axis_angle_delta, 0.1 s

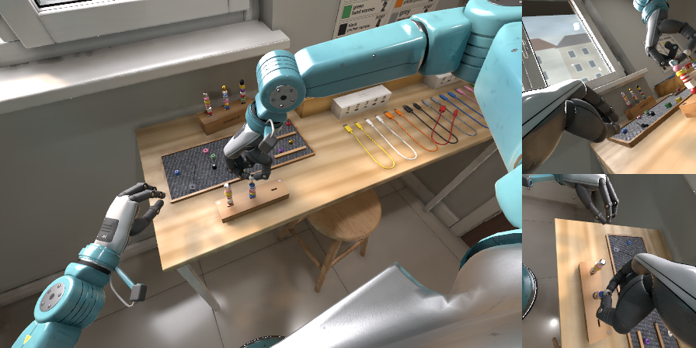R 442 -174 92, -33 -14 -93, 72 60 -34, 1, tips 18 35 106, 19 57 107, 6 45 64. L 519 21 55, 50 -64 -59, -54 30 -79, 2, tips 15 -38 124, 21 -55 125, 4 -56 125. Base. Camera 166 -36 523, 52 -29 -80, -49 -87 0

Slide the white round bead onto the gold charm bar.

right position: 0.1 0.0 -0.2; gripper: 0.0; thumb: 0.0 0.3 -0.1; index: 0.1 -0.4 -0.2; middle: 0.0 0.0 0.0
left gripper: 0.2; thumb: 0.0 0.0 0.0; index: 0.0 0.0 0.0; middle: 0.0 0.0 0.0
base: 0.0 0.0 0.0
